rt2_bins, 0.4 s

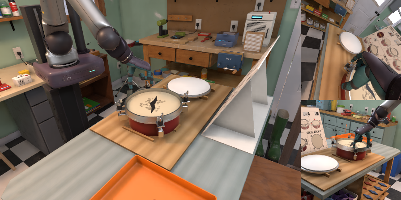R 441 161 115, 0 0 -100, 33 94 0, 55, tips 15 -1 125, 15 94 125, 6 44 74, -10 40 66, -21 39 59. Base. Camera 1024 -319 469, -64 58 -50, 69 72 -5

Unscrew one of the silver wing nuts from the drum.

0 125 127 128 128 128 128 110 128 128 128 128 128 128 128 128 128 128 128 128 128 128 128 128 128 128
